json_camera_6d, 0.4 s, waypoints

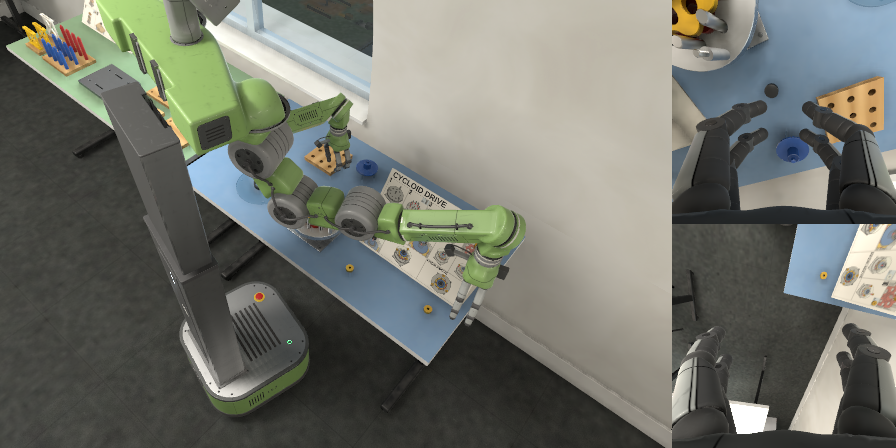R 320 164 1204, -3 62 78, 44 -69 57, 126, tips 18 -74 147, 18 74 147, -18 74 147, -18 -74 147. L 4 -226 1860, -3 63 78, -46 -70 55, 39, tips 19 28 146, 18 -27 147, -18 -27 147, -18 27 147. Base. Camera 1462, 4 -62 -78
{"right": {"position": [0.320, 0.164, 1.204], "rotation": [-0.897, -0.362, 0.253, 0.440, -0.692, 0.572], "gripper": 0.126, "thumb": [0.018, -0.074, 0.147], "index": [0.018, 0.074, 0.147], "middle": [-0.018, 0.074, 0.147], "ring": [-0.018, -0.074, 0.147]}, "left": {"position": [0.004, -0.226, 1.860], "rotation": [-0.888, 0.342, -0.306, -0.459, -0.700, 0.548], "gripper": 0.039, "thumb": [0.019, 0.028, 0.146], "index": [0.018, -0.027, 0.147], "middle": [-0.018, -0.027, 0.147], "ring": [-0.018, 0.027, 0.147]}, "base": [0.000, 0.000, 0.000]}

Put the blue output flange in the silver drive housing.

{"right": {"position": [0.326, 0.166, 1.208], "rotation": [-0.897, -0.365, 0.249, 0.440, -0.689, 0.575], "gripper": 0.126, "thumb": [0.018, -0.074, 0.147], "index": [0.018, 0.074, 0.147], "middle": [-0.018, 0.074, 0.147], "ring": [-0.018, -0.074, 0.147]}, "left": {"position": [0.008, -0.225, 1.863], "rotation": [-0.888, 0.339, -0.311, -0.459, -0.701, 0.546], "gripper": 0.038, "thumb": [0.019, 0.027, 0.147], "index": [0.018, -0.027, 0.146], "middle": [-0.018, -0.027, 0.146], "ring": [-0.018, 0.027, 0.147]}, "base": [0.085, -0.034, 0.000]}
